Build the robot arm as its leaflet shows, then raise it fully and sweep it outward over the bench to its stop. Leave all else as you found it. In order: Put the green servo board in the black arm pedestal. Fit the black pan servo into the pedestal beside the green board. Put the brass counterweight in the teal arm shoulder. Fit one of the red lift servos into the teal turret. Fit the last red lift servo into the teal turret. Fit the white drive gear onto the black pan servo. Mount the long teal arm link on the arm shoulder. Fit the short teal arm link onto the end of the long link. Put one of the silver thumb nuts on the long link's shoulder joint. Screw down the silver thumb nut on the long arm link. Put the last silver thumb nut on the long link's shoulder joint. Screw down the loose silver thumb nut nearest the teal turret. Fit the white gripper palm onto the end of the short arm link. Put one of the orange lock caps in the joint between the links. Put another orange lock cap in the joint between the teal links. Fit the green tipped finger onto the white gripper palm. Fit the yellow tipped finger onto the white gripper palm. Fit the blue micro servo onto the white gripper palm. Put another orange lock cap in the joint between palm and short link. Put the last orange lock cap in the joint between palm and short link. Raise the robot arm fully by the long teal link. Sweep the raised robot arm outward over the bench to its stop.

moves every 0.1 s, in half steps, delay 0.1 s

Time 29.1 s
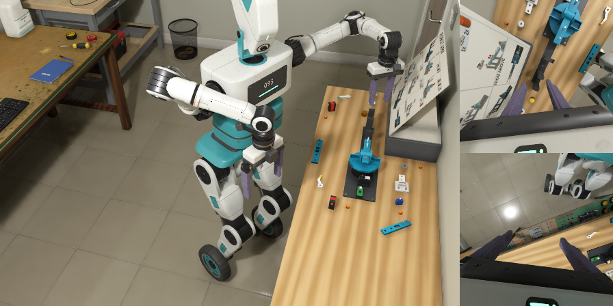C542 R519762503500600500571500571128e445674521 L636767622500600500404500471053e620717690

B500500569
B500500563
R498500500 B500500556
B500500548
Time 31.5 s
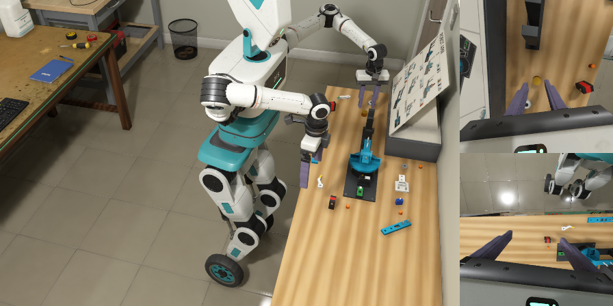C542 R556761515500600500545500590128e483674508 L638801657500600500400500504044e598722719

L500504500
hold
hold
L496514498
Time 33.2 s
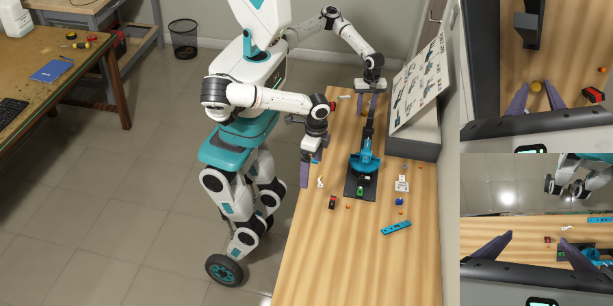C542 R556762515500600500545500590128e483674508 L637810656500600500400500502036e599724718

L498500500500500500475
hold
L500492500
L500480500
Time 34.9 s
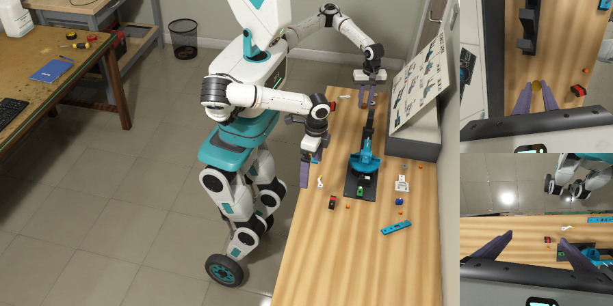C542 R556762515500600500545500590128e483674508 L633797652500600500400500503025e598721719

L442468414500508500500e529470452
L443466406500510502500e535468434
L449466403498510502500e534472426
L454472401498508500500e531470418
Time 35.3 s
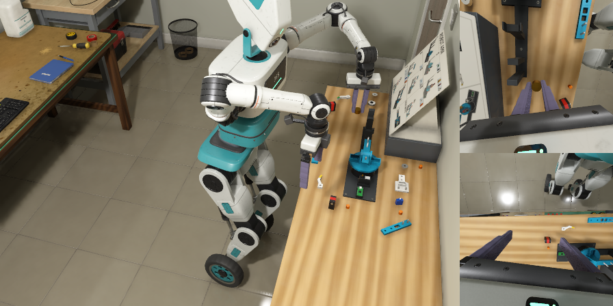C542 R556762515500600500545500590128e483674508 L621790634500600501400500510025e604716709

L460478398498508500500
L466476393498508500500
L469476391498508500500
L475480388500508500500
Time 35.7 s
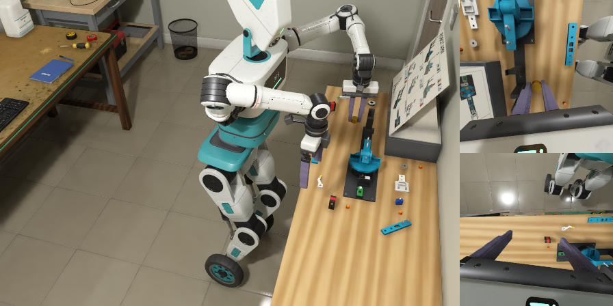C542 R556762515500600500545500590128e483674508 L613785611500600500401500516025e611710688

L481484385500508500500e501486387
L487484387498508500500e494490392
L495482388498510500500e486496397
L503484389498510498500e478502396
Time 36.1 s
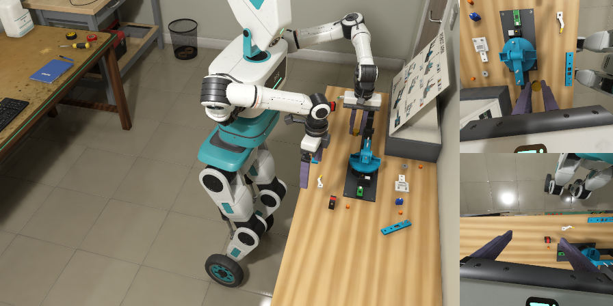C542 R556761515500600500545500590128e483674508 L609781586499600501402499522025e612707663

L510486390498508498500e470506397
L515490402498506498500
L519496421498506498500
L518508448
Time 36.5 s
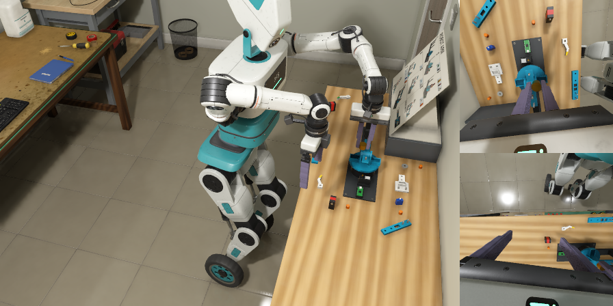C542 R556762515500600500545500590128e483675508 L611778563499600501404499528025e606709640

L515516472
L509516491
L504512500
hold
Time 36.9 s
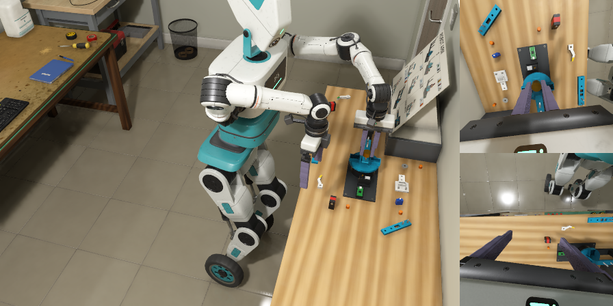C542 R556762515500600500545500590128e483675508 L613781558500600500404500529025e603712632

hold
hold
L500502500
L500504502
L500508502
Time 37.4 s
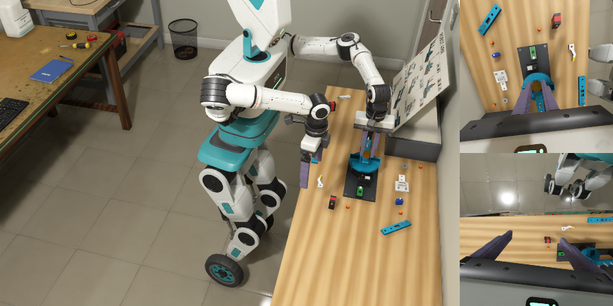C542 R556762515500600500545500590128e483675508 L614782558500600500404500529025e603712632

L500510502
L500512500
L500510500
hold
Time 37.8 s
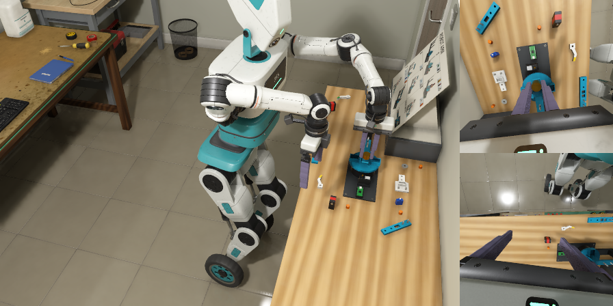C542 R556762515500600500545500590128e483675508 L614784558500600500404500529025e603713633

hold
hold
L500504500
L500508500
L500510500
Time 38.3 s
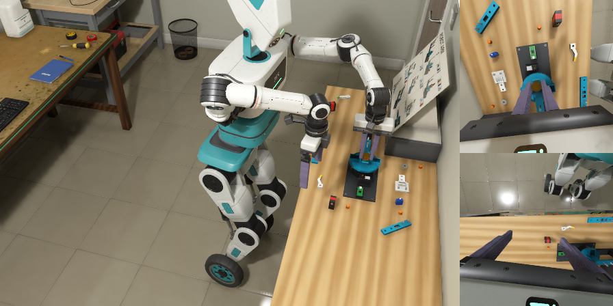C542 R556762515500600500545500590128e483675508 L614785558500600500404500529025e603714633

L500510500
L500508500
L500508500
hold
hold
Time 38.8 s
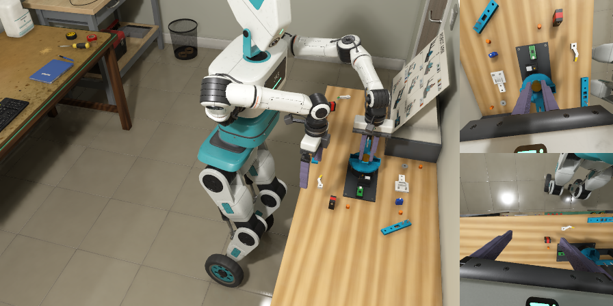C542 R555761515500600500545500590128e483675508 L613787558500600500404500529025e604714632

L500502500
L500498500
L500496500
hold
hold
L500496500500500500514
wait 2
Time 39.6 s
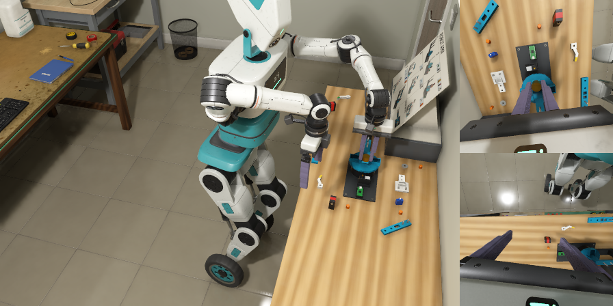C542 R556762515500600500545500590128e483675508 L613787558500600500404500529025e604714633

L500496500
L500494500
L500484500
L499474512500502500500
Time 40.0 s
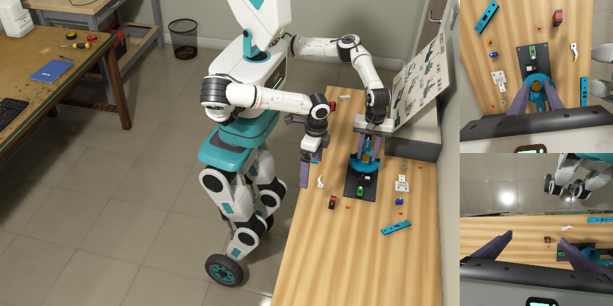C542 R556762515500600500545500590128e483675508 L614786558500600500404500529039e603714632

L496468533500504500500
L495472561500514500500
L492482587500528500500
L492494604500538500500
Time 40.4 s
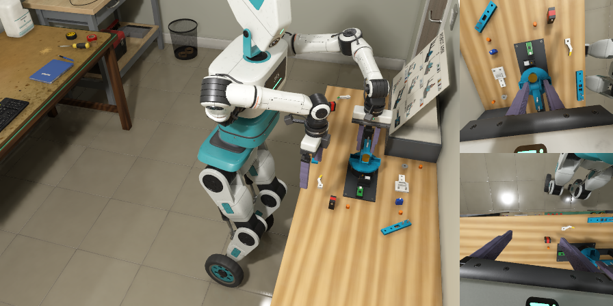C542 R556762515500600500545500590128e483675508 L613780565500600500406500534039e606710640

L490500610500540502500
L488504610502538502500
L488506610502536502500e510498604
L489508612502536502500
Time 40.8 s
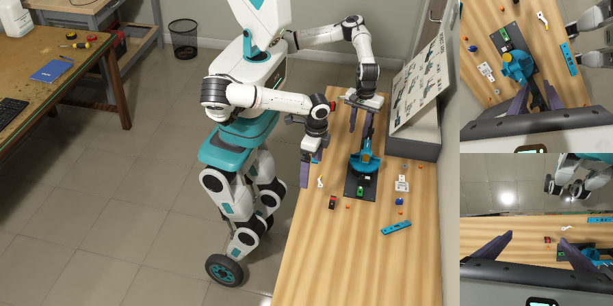C542 R556762515500600500545500590128e483675508 L610779588501600499419501559039e612708664

L489510612502534502500
L491510612502534502500
L490510610502532502500
L492512610504532502500
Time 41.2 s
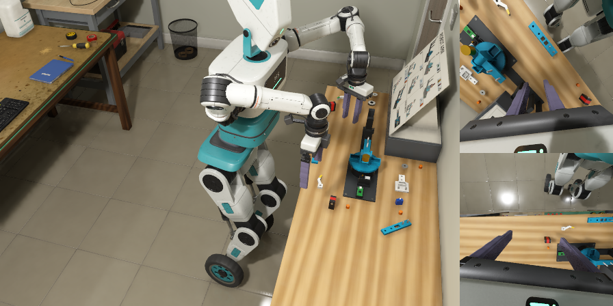C542 R556762515500600500545500590128e483674508 L608781612500600499437501578039e611711688

L490516610504534500500
L491520612502536500500e452528604
L491522614502536502500e440530606
L488524610502536502500
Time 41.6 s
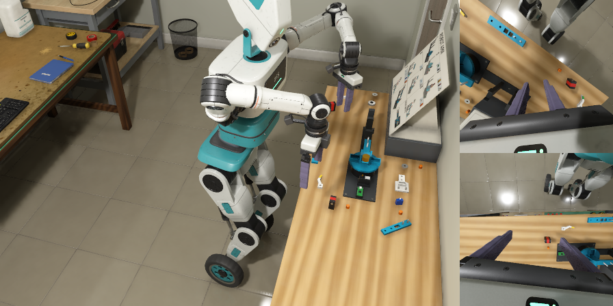C542 R556762515500600500545500590128e483674508 L605784636501600499459501591039e602717712

L488530606502538500500
L489532596502532500500
L491530582502520502500
L497530559504510502500
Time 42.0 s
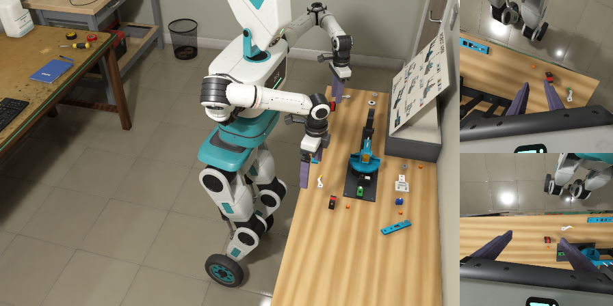C542 R556762515500600500545500590128e483674508 L603790659501600499484501599039e585726732

L500530534
L502524516502502500500
L501516506
L500508502
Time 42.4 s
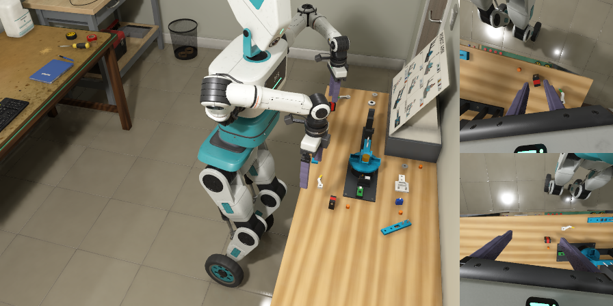C542 R556762515500600500545500590128e483674508 L602796667500600500489500599039e577730738

hold
hold
hold
L500514500500494500500
L500528500498490500500
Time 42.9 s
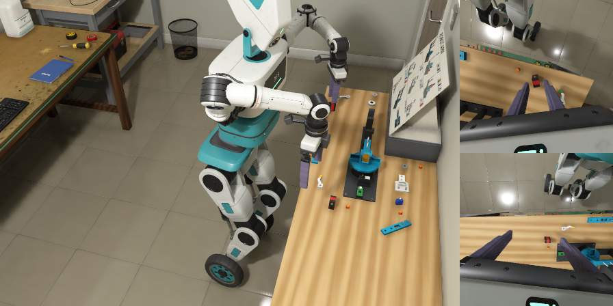C542 R556762515500600500545500590128e483674508 L602797668500600500489500599039e576730738

L500534500498492500500
L500534498
L500524498
L502514500
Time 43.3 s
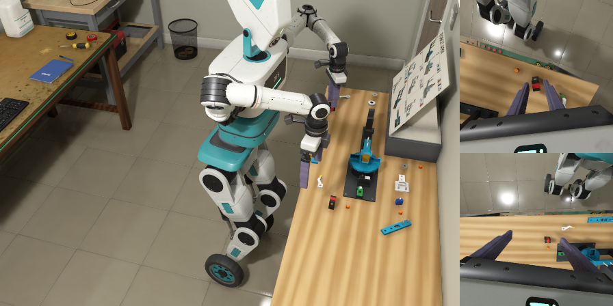C542 R556762515500600500545500590128e483674508 L602804668500600500484500599039e576730738

hold
hold
hold
L500500500500500500461
hold
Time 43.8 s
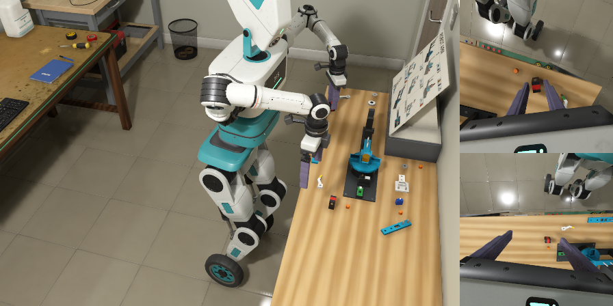C542 R556762515500600500545500590128e483674508 L602806667500600499484501599039e577730738

hold
hold
hold
hold
L500494500
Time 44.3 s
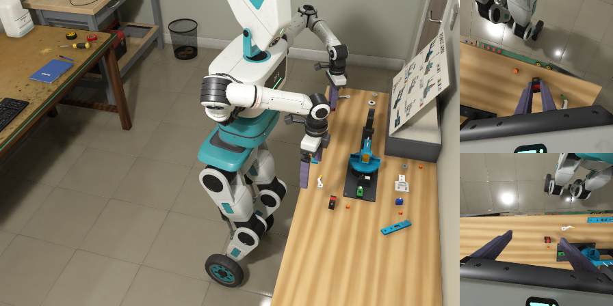C542 R556762515500600500545500590128e483674508 L602806668500600499484500599019e577730738

L500482500
L498470498
L498466498
L500470500
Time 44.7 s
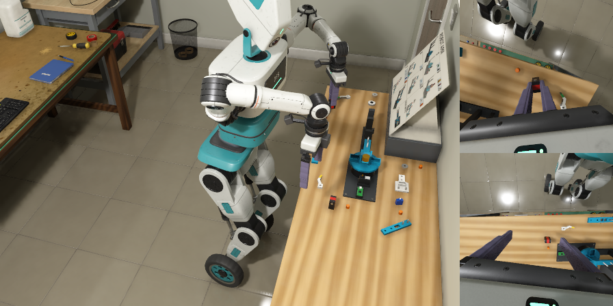C542 R556762515500600500545500590128e483674508 L602801667500600499484501599019e576730738

L502480500
L500490500
L500496500
hold
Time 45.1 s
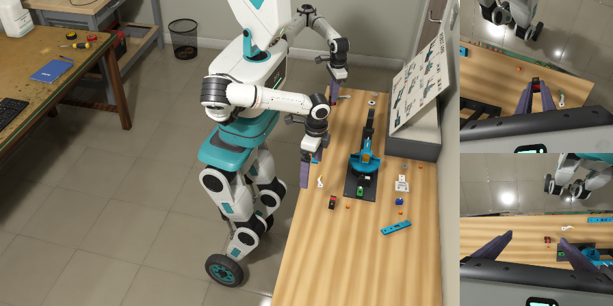C542 R556762515500600500545500590128e483674508 L602797667500600499484501599019e576730738

hold
L501492490
L499482478
L499478460502504500500
L500476444500508500500
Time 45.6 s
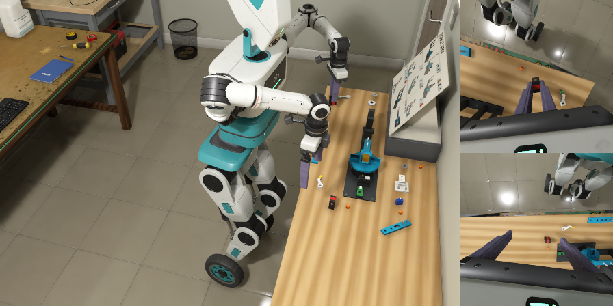C542 R556762515500600500545500590128e483674508 L602795665500600500484500599019e579729737

L499474422500512500500e572464439
L499474405500516500500e581458418
L502476395500516500500e579456402
L502478391498516500500e569464396
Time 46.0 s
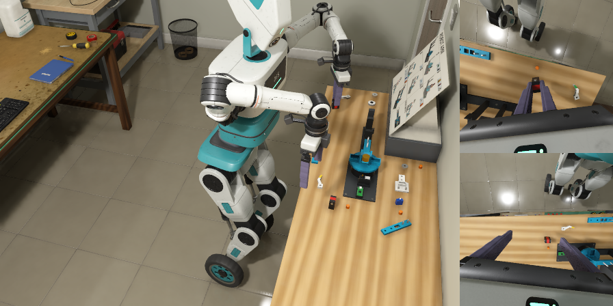C542 R556761515500600500545500590128e483674508 L602790649500600501493499600019e595722723

L502478391498514500500e556466395
L502480391498514500500e546472392
L501480389498514500500e536476393
L500480391498514500500e526480392
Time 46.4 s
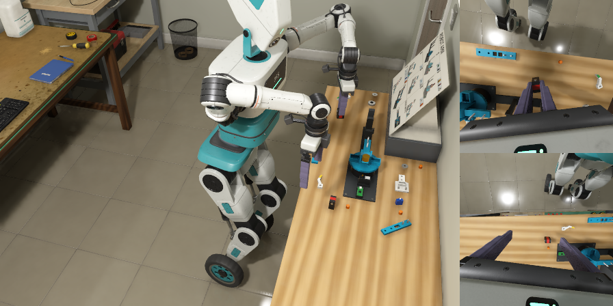C542 R556762515500600500545500590128e483674508 L603785625500600501504499600019e608714699

L500480391498514500500e518486395
L500482391498516500500e510490394
L501486389498516500500e500488393
L503488387498516498500
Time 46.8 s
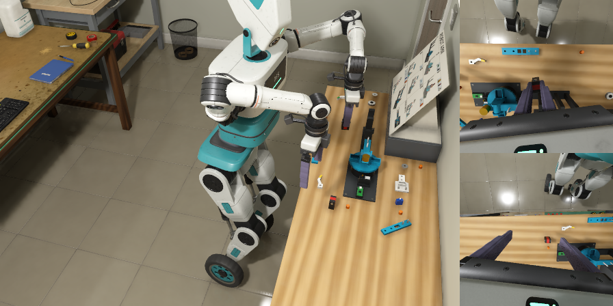C542 R556761515500600500545500590128e484674508 L603781601499600501515499599019e613710675

L505490389498516498500
L506494397498514498500
L509510420498510498500
L512524444
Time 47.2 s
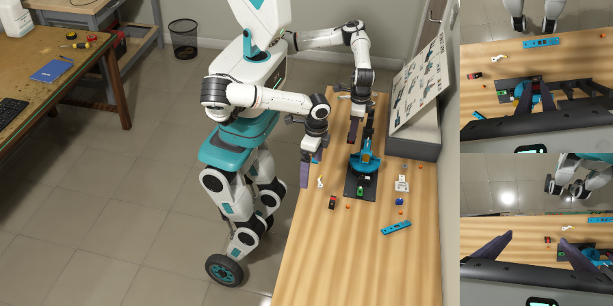C542 R556762515500600500545500590128e483674508 L604779577499600502527499596019e610710651

L513532472
L513532490
L510524497
L506512499
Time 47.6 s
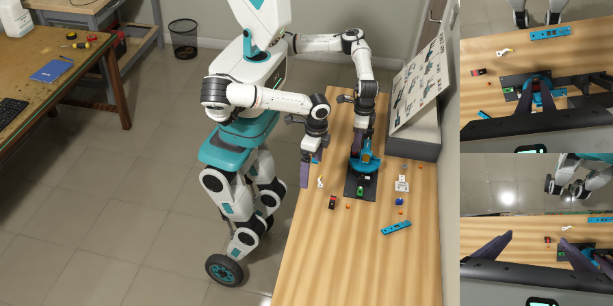C542 R556762515500600500545500590128e483674508 L606785569499600501528499596019e609714644

hold
hold
L500500500
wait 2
L500502500
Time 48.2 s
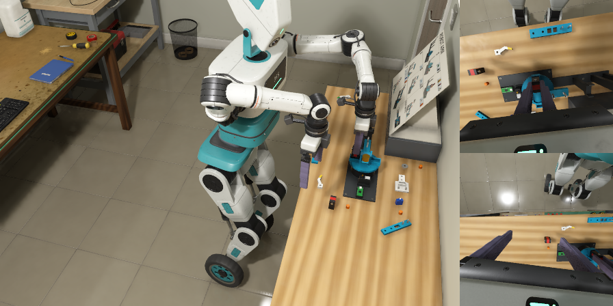C542 R556762515500600500545500590128e483674508 L607787569500600501528500596019e609715644

L500504500
L498506500500500502500
L498508500
L500508500
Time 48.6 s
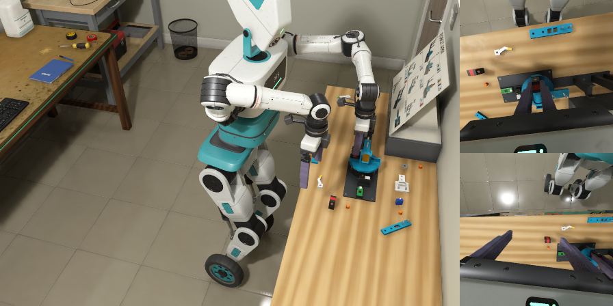C542 R556762515500600500545500590128e483674508 L607788569499600501528500596019e609716644

L500508500
L500506500
hold
hold
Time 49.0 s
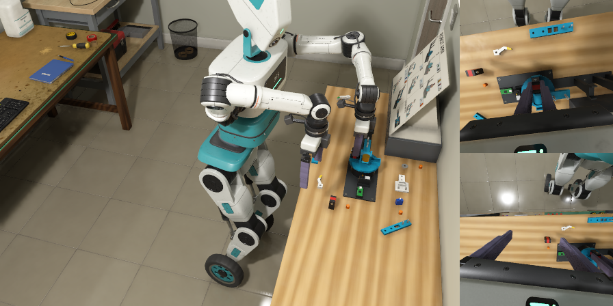C542 R556762515500600500545500590128e483674508 L607789569499600501528500596019e609716644

hold
L500502500
L500506500
L500510500
L500512500
L500512500
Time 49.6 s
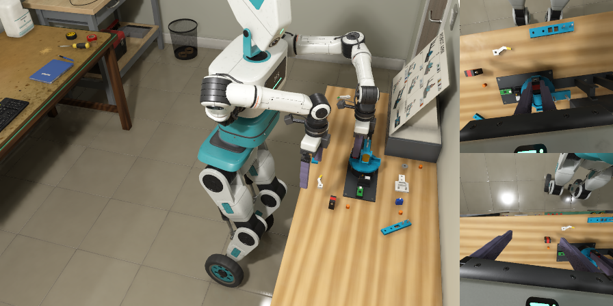C542 R556762515500600500545500590128e483674508 L607790569499600501528500596019e609717644

L500512500
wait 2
L500506500
L500500500
L500498500
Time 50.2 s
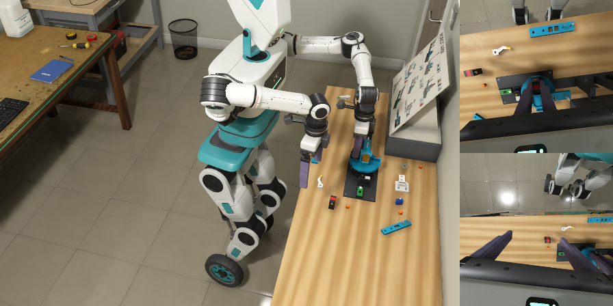C542 R555762516500600500545500590128e483674508 L607791569499600500528500596019e609717644

L500496500
hold
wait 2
R498498496500502500500
R495494491500504498500
